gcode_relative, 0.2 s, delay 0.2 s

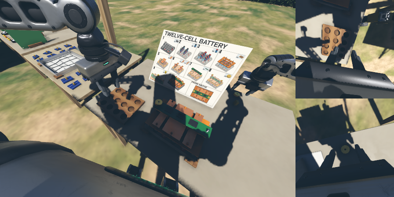R 641 -375 41, 26 -9 -96, -32 -95 0, 62. L 320 220 197, 0 0 -100, -95 32 0, 42. Base. Head 16 50. Camera 113 22 447, 61 18 -77, 28 -96 0

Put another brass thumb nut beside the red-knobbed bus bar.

T1 G91 G1 X-0.2 Y-0.3 Z-5.5 A0.1 B-0.2 C0.0 S21.9
